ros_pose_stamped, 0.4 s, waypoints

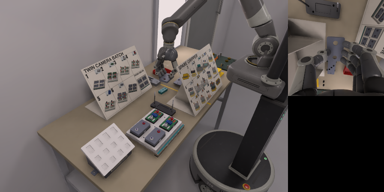R 432 351 151, 0 0 -100, 97 22 0, 31, tips 0 -28 176, 30 27 178, 0 27 178, -30 27 178. Base. Camera -235 1160 739, 59 -55 -59, -68 -73 0
pose: {position: {x: 0.4323, y: 0.3510, z: 0.1509}, orientation: {x: -0.623, y: -0.782, z: 0.002, w: 0.002}}
gripper: {position: 0.0311}
thumb: {thumb_x: 0.0000, thumb_y: -0.0277, thumb_z: 0.1756}
index: {index_x: 0.0303, index_y: 0.0270, index_z: 0.1775}
middle: {middle_x: 0.0000, middle_y: 0.0267, middle_z: 0.1780}
ring: {ring_x: -0.0303, ring_y: 0.0265, ring_z: 0.1780}
base: {forward: 0.0000, left: 0.0000, turn_left: 0.000}

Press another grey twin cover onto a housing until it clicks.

pose: {position: {x: 0.3599, y: 0.4828, z: 0.1637}, orientation: {x: -0.637, y: -0.771, z: -0.003, w: 0.000}}
gripper: {position: 0.0158}
thumb: {thumb_x: 0.0000, thumb_y: -0.0195, thumb_z: 0.1727}
index: {index_x: 0.0303, index_y: 0.0238, index_z: 0.1764}
middle: {middle_x: 0.0000, middle_y: 0.0225, middle_z: 0.1767}
ring: {ring_x: -0.0303, ring_y: 0.0223, ring_z: 0.1768}
